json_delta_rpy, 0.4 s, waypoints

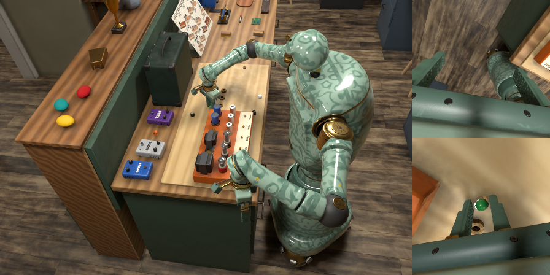R 490 -343 829, 1 0 -100, 56 -83 1, 27. L 440 399 1043, 0 0 -100, 0 -100 0, 110. Base. Camera 530 1048 2079, 0 -68 -73, -99 8 -8

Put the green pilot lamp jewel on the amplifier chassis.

{"right": {"position": {"x": 0.9, "y": -0.8, "z": 15.3}, "grip": 0.09}, "left": {"position": {"x": 0.0, "y": 0.2, "z": -0.1}}}
